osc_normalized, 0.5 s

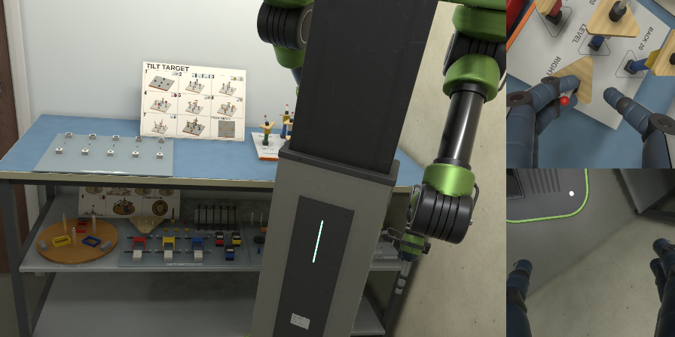R 129 -221 758, 21 0 -98, 98 0 21, 126, tips 0 -75 146, 12 74 147, -12 74 147. L 666 222 980, -26 36 -90, 59 79 15, 27, tips 0 23 145, 12 -21 146, -12 -21 146. Base. Camera -1010 -96 1509, 86 28 -42, 36 -93 12

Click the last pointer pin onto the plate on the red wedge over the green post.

[0.000, 0.000, 0.000, 0.000, 0.000, 0.000, -1.00, 0.000, 0.000, 0.000, 0.000, 0.000, 0.000, 0.000, 0.000, 0.000, -0.007, 0.011, -0.021, -0.017, -0.003, -0.001, 0.57, 0.000, 0.000, 0.000, 0.000, 0.000, 0.000, 0.000, 0.000, 0.000, 0.000, 0.000, 0.000]
